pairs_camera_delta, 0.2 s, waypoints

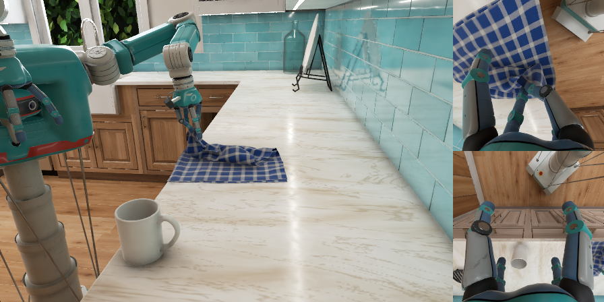R -396 -46 626, 3 93 36, 81 -23 53, 126, tips 0 -73 123, 72 0 123, 0 72 123, -72 0 123. L -101 -68 1000, 15 91 39, -93 27 -26, 0, tips 0 1 122, 75 0 122, 0 -8 129, -78 0 121. Camera 401, -3 -93 -36

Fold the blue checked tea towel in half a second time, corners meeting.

R: position x=+0 y=+0 z=+0 | L: position x=-13 y=+35 z=-22 rotation rx=+0.7 ry=+11.8 rz=+2.2 thumb thumb_x=+0 thumb_y=-22 thumb_z=-17 index index_x=+1 index_y=+0 index_z=+0 middle middle_x=+0 middle_y=+45 middle_z=-35
